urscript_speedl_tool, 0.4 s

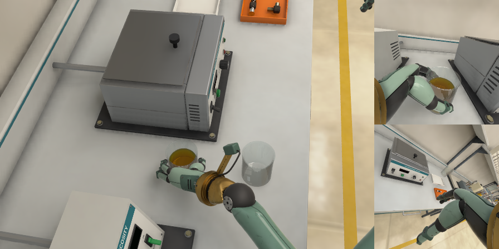R 321 518 604, 0 100 0, -56 0 83, 81, tips 13 -10 103, 18 89 104, 3 90 105. L -66 776 481, -6 62 78, 100 0 7, 63, tips 13 0 104, 18 -76 105, 4 -75 105. Camera 819, -6 80 60, 100 7 0

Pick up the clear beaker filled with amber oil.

speedl(in_tool([0.000, 0.000, 0.000, 0.00, 0.00, 0.00]), a=5) # right
rq_move(0) # right
set_thumb([0.000, 0.000, 0.000]) # right
set_index([0.000, 0.000, 0.000]) # right
set_middle([0.000, 0.000, 0.000]) # right
speedl(in_tool([0.000, 0.000, 0.000, 0.00, 0.00, 0.00]), a=5) # left
rq_move(116) # left
set_thumb([0.004, -0.091, -0.013]) # left
set_index([-0.002, 0.058, -0.003]) # left
set_middle([0.000, 0.018, -0.003]) # left
